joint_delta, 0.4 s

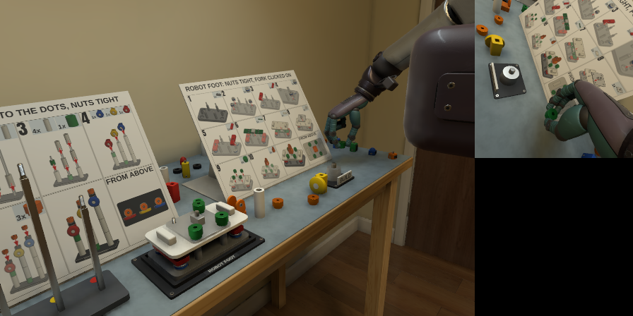R joints 73 92 54 47 -23 60 -95, 502 -413 67, 0 -1 -100, 73 69 0, 13, tips 16 32 124, 24 61 125, 6 61 125, -10 41 57, -21 41 52. Torso joints 877. Base. Camera 54 396 329, 71 -63 -31, -68 -73 -6

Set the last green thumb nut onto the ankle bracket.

R342501491390410837104487t500514496i498491497m500494498r500502498l500500499 B500500500
